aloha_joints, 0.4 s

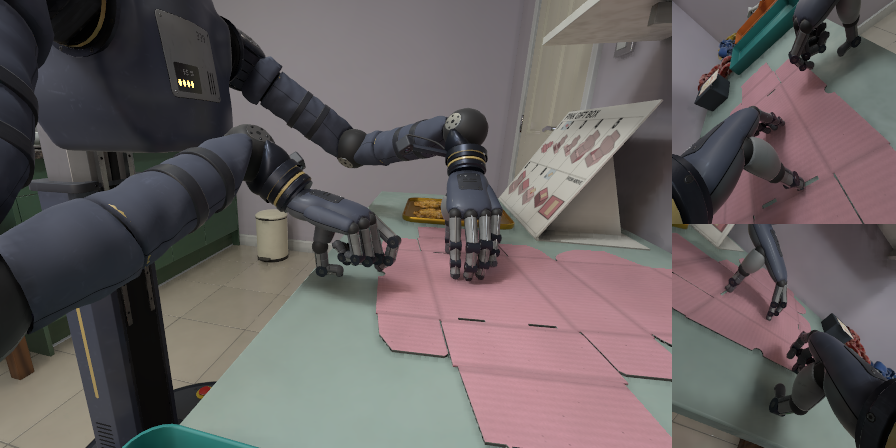R joints 29 35 -71 134 -12 -96 75, 410 -88 818, 26 -1 -97, 97 -3 26, 27, tips 16 18 107, 16 76 107, 6 44 74, -10 40 66, -22 40 60. L joints 50 21 -52 82 75 -73 -44, 543 23 817, 0 0 -100, -6 100 0, 90, tips 14 4 125, 21 -100 126, 3 -101 125, -13 -102 122, -28 -100 105. Torso joints 655. Base. Camera 475 -507 1011, -22 94 -27, 97 23 1
[0.877, 0.371, -0.916, 1.423, 1.312, -1.283, -0.768, 0.94, 0.014, 0.004, 0.125, 0.021, -0.100, 0.126, 0.003, -0.101, 0.125, -0.013, -0.102, 0.122, -0.028, -0.100, 0.105, 0.499, 0.603, -1.245, 2.337, -0.218, -1.675, 1.300, 0.28, 0.016, 0.018, 0.107, 0.016, 0.076, 0.107, 0.006, 0.044, 0.074, -0.010, 0.040, 0.066, -0.022, 0.040, 0.060, 0.655, 0.000, 0.000, 0.000]

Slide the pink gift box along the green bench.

[0.885, 0.434, -0.887, 1.492, 1.302, -1.304, -0.671, 0.97, 0.015, 0.007, 0.125, 0.021, -0.101, 0.126, 0.004, -0.102, 0.125, -0.012, -0.102, 0.122, -0.028, -0.100, 0.104, 0.558, 0.667, -1.155, 2.283, -0.030, -1.585, 1.266, 0.28, 0.016, 0.018, 0.106, 0.015, 0.076, 0.107, 0.006, 0.044, 0.074, -0.010, 0.040, 0.066, -0.021, 0.040, 0.060, 0.655, 0.000, 0.000, 0.000]
